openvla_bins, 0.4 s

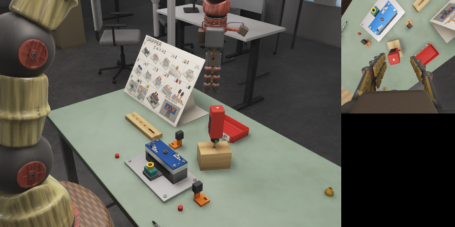R 126 -99 1005, 0 86 51, 10 -51 86, 66. Camera 735, 0 -86 -51

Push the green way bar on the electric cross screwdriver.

144 164 135 128 98 111 127
